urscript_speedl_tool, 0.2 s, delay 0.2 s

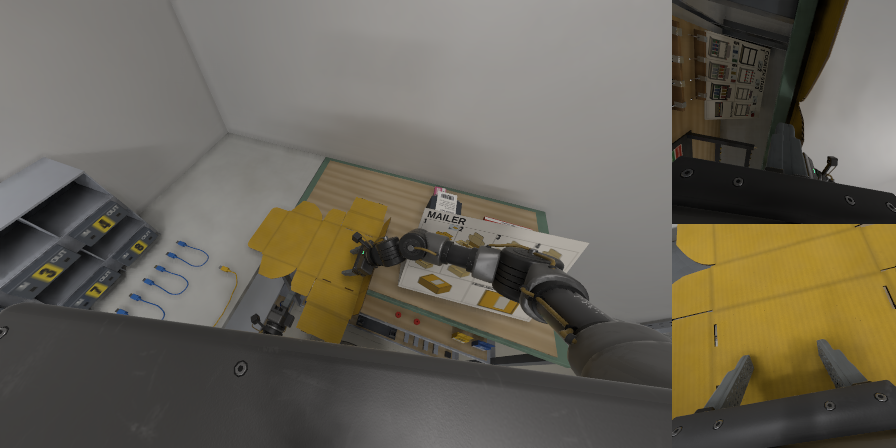R 50 760 345, -53 82 21, 37 0 93, 80. L -151 797 251, 38 -1 93, -1 -100 0, 0. Base. Head 7 56. Camera 787, 0 83 56, 100 0 0

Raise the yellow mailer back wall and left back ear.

speedl(in_tool([0.000, 0.000, 0.000, 0.00, 0.00, 0.00]), a=5) # right
rq_move(70) # right
speedl(in_tool([0.004, -0.001, 0.024, 0.00, 0.00, 0.00]), a=5) # left
rq_move(255) # left
set_base([0.000, 0.000, 0.00])
set_head([0.00, 0.00])
